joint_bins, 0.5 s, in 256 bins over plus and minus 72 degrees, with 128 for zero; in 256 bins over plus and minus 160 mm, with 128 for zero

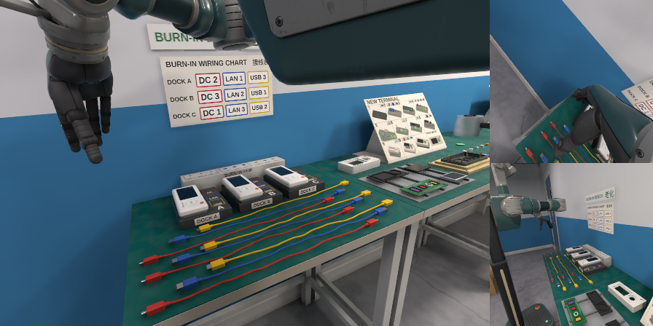R joints 88 2 -92 115 52 -103 110, 398 159 278, 0 0 -100, 100 0 0, 96, tips 15 -12 123, 21 106 124, 4 106 125, -13 107 122, -28 104 102. Torso joints 775. Base. Camera -6 211 345, 70 -64 -31, -69 -72 -7

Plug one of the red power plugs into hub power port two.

128 128 128 128 128 128 128 191 128 128 128 124 128 128 130 78 94 130 75 94 133 79 115 128 128 128 128
